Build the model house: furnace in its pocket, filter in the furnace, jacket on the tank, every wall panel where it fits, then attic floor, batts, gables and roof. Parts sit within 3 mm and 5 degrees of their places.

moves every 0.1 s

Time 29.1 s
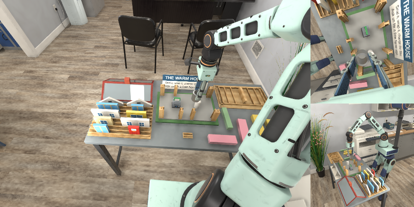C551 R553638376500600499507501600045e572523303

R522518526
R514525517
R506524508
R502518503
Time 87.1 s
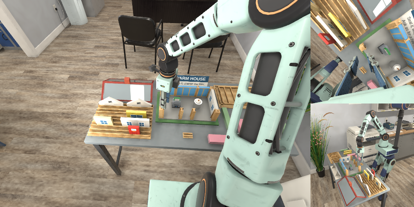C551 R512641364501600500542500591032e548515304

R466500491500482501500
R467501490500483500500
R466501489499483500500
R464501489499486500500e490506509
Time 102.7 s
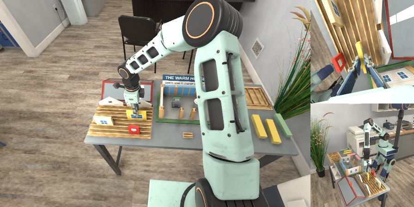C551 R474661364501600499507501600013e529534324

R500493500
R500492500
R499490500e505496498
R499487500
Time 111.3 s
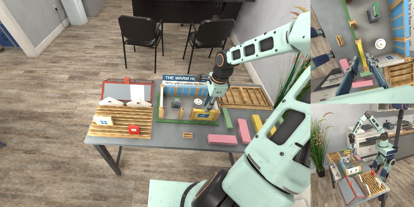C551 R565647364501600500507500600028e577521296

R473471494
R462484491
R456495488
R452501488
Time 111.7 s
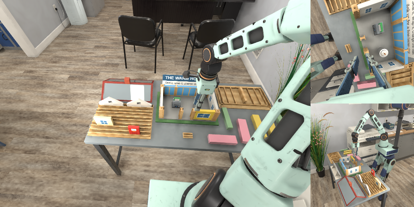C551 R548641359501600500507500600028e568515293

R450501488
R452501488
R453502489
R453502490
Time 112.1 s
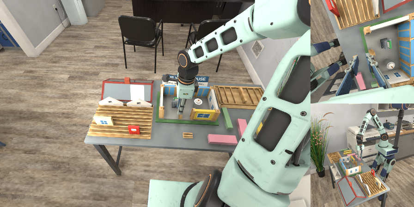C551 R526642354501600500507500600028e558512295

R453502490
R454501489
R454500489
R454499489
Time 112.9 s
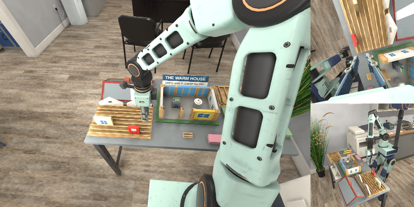C551 R485642344501600500507500600028e539513302

R455506490
R466518493
R478531495
R489535497
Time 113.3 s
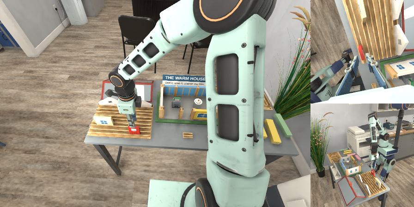C551 R472652341501600499507501600028e529519310

R497532498
R501525499
R501517500
R500508500
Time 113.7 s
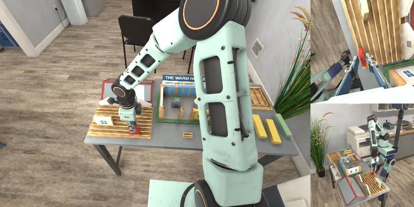C551 R472662341501600499507501600028e525524315

hold
R500500500
hold
R500500500500500500472
hold
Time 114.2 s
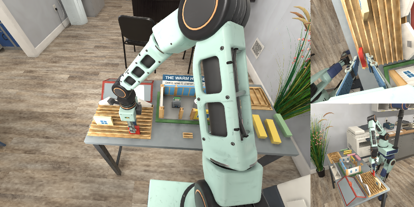C551 R472662341501600499507500600021e524525315

hold
hold
hold
hold
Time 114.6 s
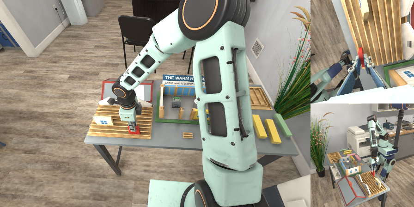C551 R472662341501600499507500600013e524525315

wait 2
R500499501
R500497501
R500495500
R500494500
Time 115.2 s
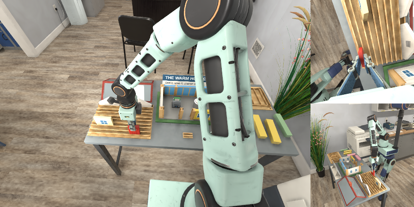C551 R472660341501600499507500600013e525524315

R500492500
R500490500
R500488500
R500485500
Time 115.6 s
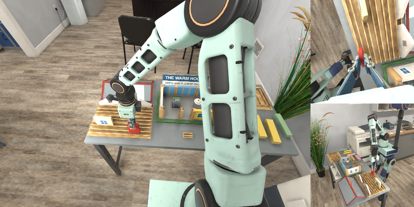C551 R472656341501600500507500600013e526522313

R500478500
R499470499
R499462499
R501458501
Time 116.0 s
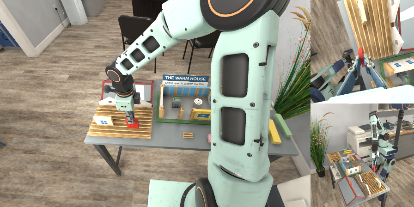C551 R472643341501600500507500600013e530516306

R510460504e517486480
R521467507
R533480512
R541493515
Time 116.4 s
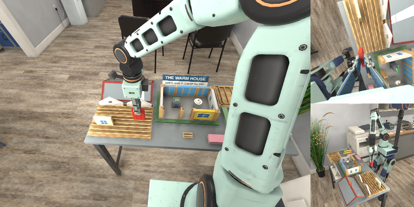C551 R482629345500600500507500600013e538510297

R544500516
R544501515
R544500514
R545499515
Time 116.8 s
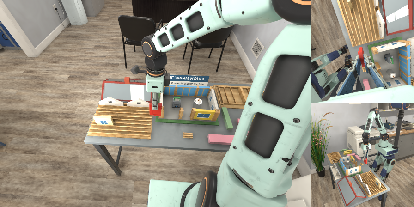C551 R502629352500600499507501600013e546508293

R545499515
R545500515
R544500515
R545500516e520505501
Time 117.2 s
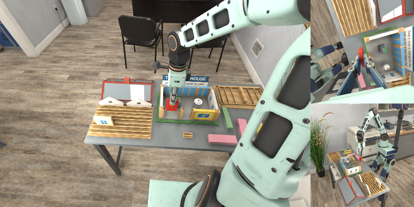C551 R522629358500600499507501600013e553509291

R544500517
R542501516
R536505513
R529510510
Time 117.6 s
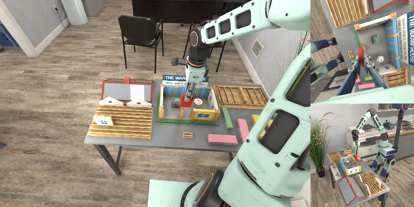C551 R539630365500600499507501600013e562512293

R518513506
R508513502
R502509500
R500505500
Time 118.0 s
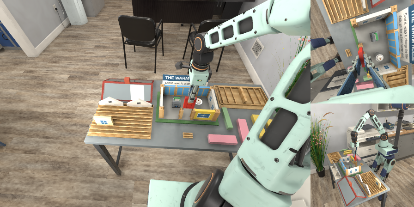C551 R542635366501600499507500600013e564514295

R500504500
R500504499
R500504499
R500504500
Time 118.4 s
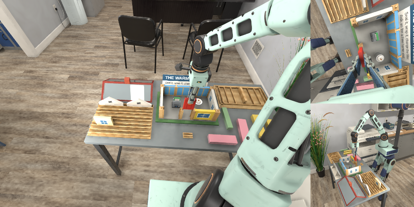C551 R542637365501600499507501600013e565515296

R500503501
R500502500
R500501500
hold
hold
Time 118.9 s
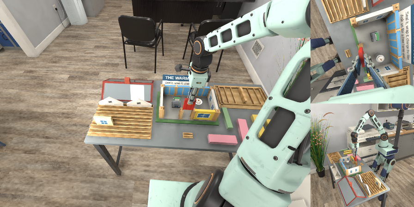C551 R542638365501600499507500600013e565515297

R501501499
hold
R501501500
R501501500500499500500
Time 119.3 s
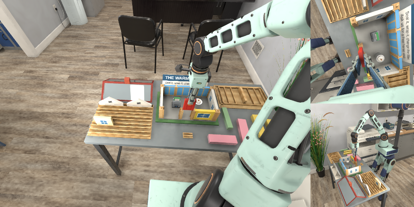C551 R543638365501600500507500600013e565515297

hold
R500501500
R500501500
hold
hold
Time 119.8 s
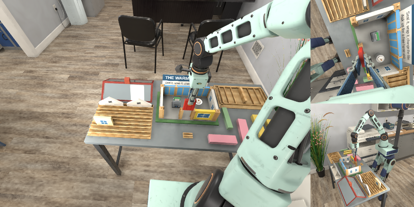C551 R543639365501600500506500600013e565516297

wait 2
R500501500500501500500
R500502500
R500503500
R500503499
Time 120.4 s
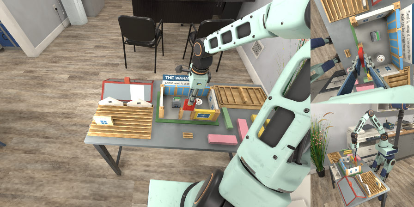C551 R543639365501600500507500600013e565516297

R500503500
R500503500
hold
hold
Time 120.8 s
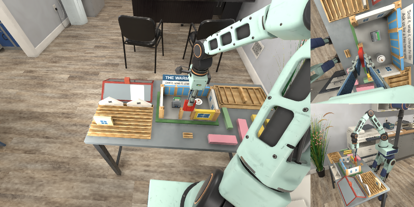C551 R543640365501600500507500600013e565516298

hold
R500502500
R500505500
R500509500
R499512500
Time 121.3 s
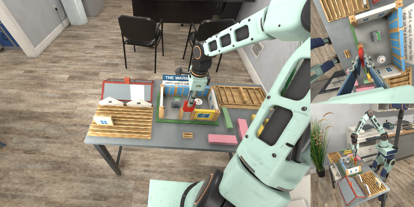C551 R543643365501600499507500600013e566517299

R500515499
R500517499
R500517500
R500516500
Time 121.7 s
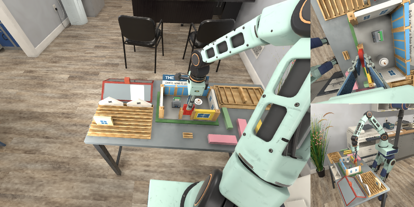C551 R543650365501600499507501600013e566520303

R500516500
R500515500
R500513500
R500510500
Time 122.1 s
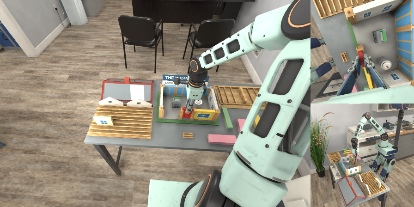C551 R543656365501600499507501600013e566523307

R501507500
R500505500
R500503500
R500502500
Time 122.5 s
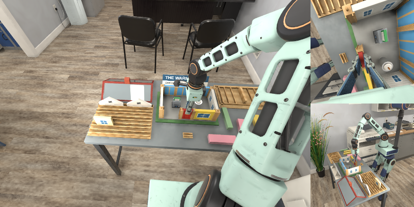C551 R543659365501600500507500600013e566524308

hold
hold
R500501500500499500515
hold
hold
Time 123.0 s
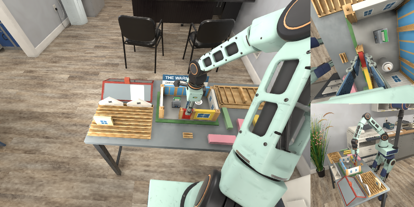C551 R543659365501600499506500600029e567525308

hold
hold
hold
R500493501
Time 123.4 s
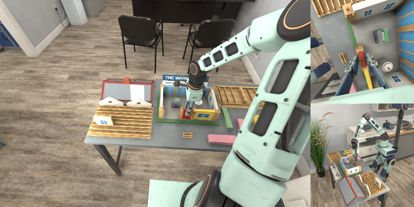C551 R543659365501600500506500600028e567525308

R500484501
R499474501
R497468500
R483468499e493487486
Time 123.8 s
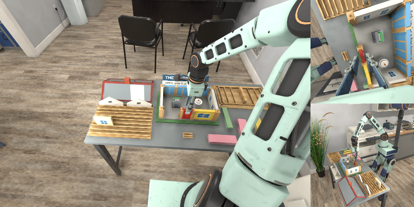C551 R542649365501600500506500600028e565519302

R467474497
R456485497
R452496496
R450501495
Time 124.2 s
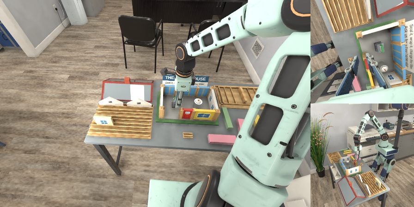C551 R525641364501600500506500600028e558516302

R449502495
R450501495
R451500494
R451500494
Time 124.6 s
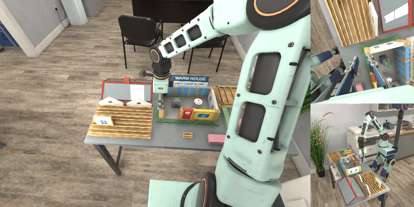C551 R503642362501600499506500600028e547517307

R451500495
R452500496
R452500495e478509512
R451501495
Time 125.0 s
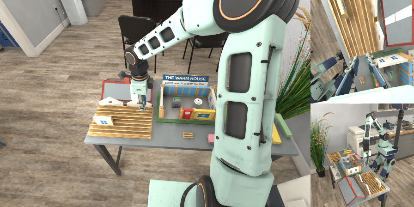C551 R482642360501600499506500600028e536520312

R450502495
R449501496
R450500496
R450499496
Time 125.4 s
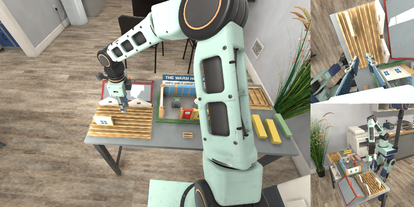C551 R459642358501600499506501600028e523526316

R451499497
R451500496
R453505496
R462518496
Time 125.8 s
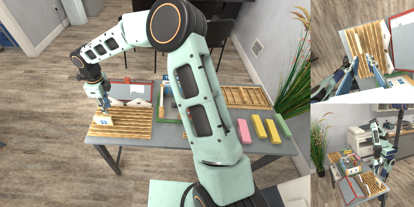C551 R438643356501600499506501600028e508534319

R473530497
R486536499
R495535501e493520510
R499527501
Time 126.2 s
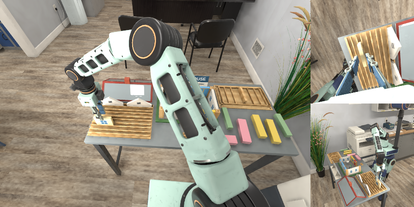C551 R430655355501600499506501600028e501544323

R500518501
R500509500
hold
hold
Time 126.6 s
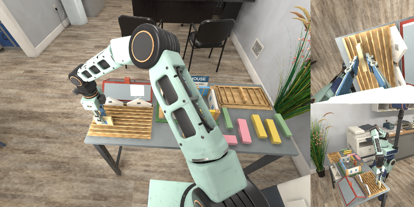C551 R430662356501600499506501600028e500546324

hold
R500500500500500500472
hold
hold
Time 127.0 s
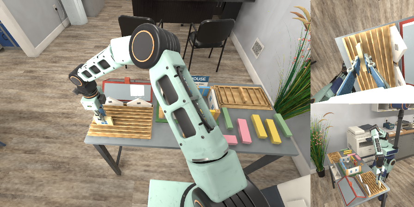C551 R430662356501600500506500600014e500546324

hold
hold
hold
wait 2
R499498500
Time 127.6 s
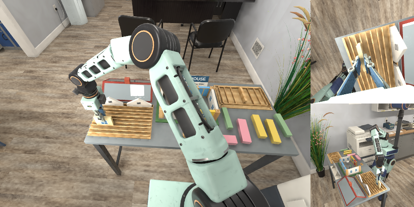C551 R430662356501600500506500600013e500546324

R499497500
R499495500
R500493500
R500491500
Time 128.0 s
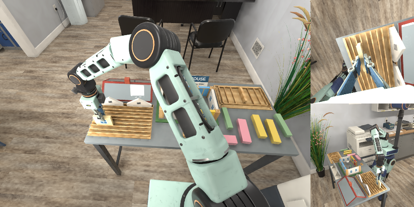C551 R430660356501600500506500600013e500545323

R500490500
R500488500
R500484499
R500475499
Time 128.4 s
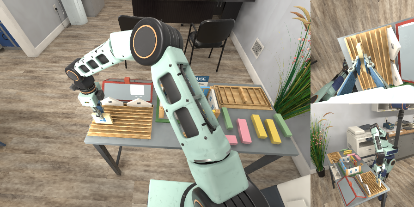C551 R430654356501600500506500600013e501542322

R499466499
R500457500
R504454500
R516462502
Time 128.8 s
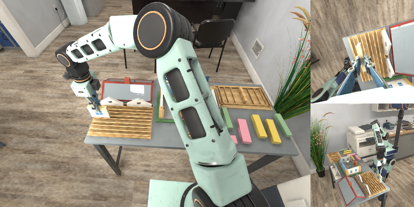C551 R431637355500600500506500600013e505534318

R529473504
R541487505
R547496506e535483496
R550500507
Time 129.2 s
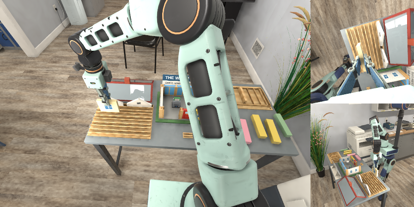C551 R447630357500600500506500600013e517525314

R551500507
R550500506
R550500506
R550500507
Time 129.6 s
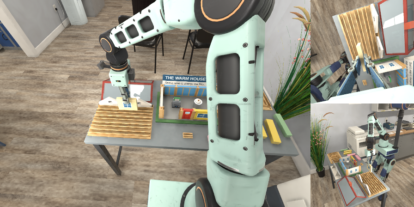C551 R469630360500600500506500600013e531519310

R550500507
R549500506
R550499506
R550499506
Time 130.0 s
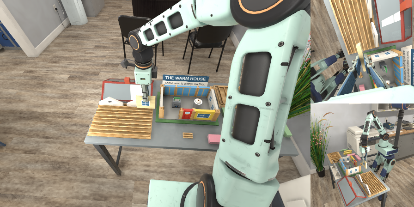C551 R491630363500600500506500600013e542515304

R550499506e524496489
R550499506
R548500506
R541505504
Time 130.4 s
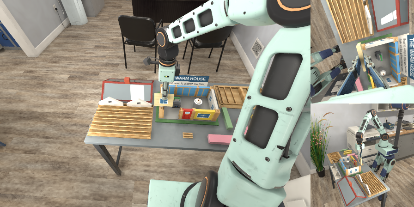C551 R513629366500600500506500600013e552513300

R533510503
R520513502
R508513501
R501509500
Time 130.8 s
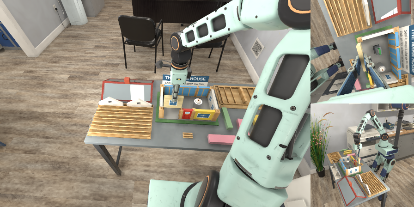C551 R522634366500600499506501600013e556515300

R500505500
R500503500500501500500
R500504500
R500504500
